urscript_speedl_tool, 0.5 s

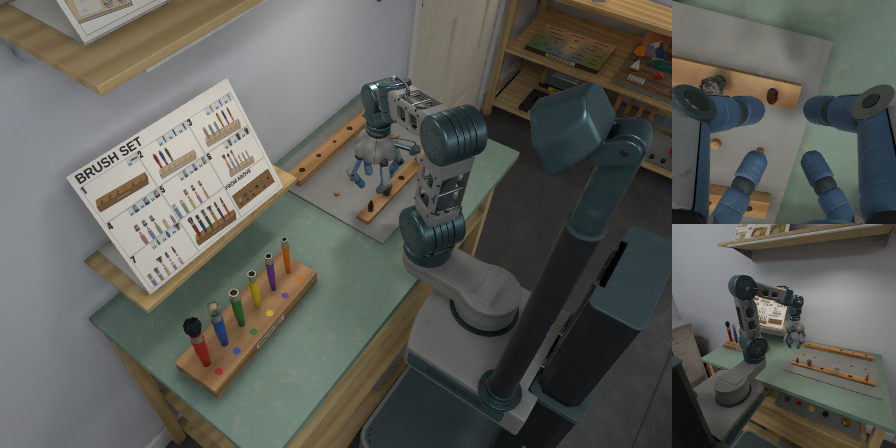R 97 1021 1028, -1 100 -1, -93 -1 -36, 50, tips 0 -34 157, 35 0 157, 0 35 157, -35 0 157. Base. Camera 1184, 0 76 65, 100 0 0

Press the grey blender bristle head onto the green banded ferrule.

speedl(in_tool([-0.084, -0.102, 0.067, 0.00, 0.00, 0.42]), a=5)
rq_move(175)
set_thumb([0.000, 0.000, 0.000])
set_index([0.000, 0.000, 0.000])
set_middle([0.000, 0.000, 0.000])
set_ring([0.000, 0.000, 0.000])
set_base([0.000, 0.000, 0.000])
